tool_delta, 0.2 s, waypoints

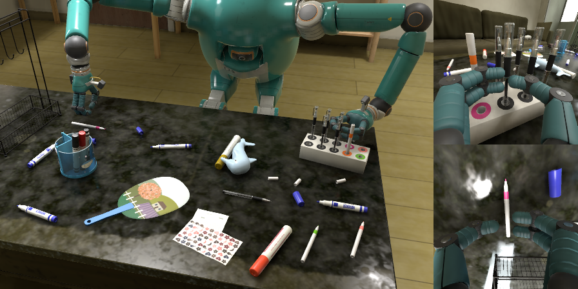R -440 761 1306, 1 100 0, -30 0 -95, 18, tips 0 -18 129, 12 17 131, -12 17 131. L 379 730 1130, -75 0 -66, -66 0 75, 4, tips 0 12 130, 12 -9 131, -12 -9 130. Base. Camera 1277, 0 57 82, 100 0 0

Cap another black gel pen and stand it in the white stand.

R500500500t500499500i500500500m500500500 L500500500500500500517t500508500i500490499m500490500 B500500500
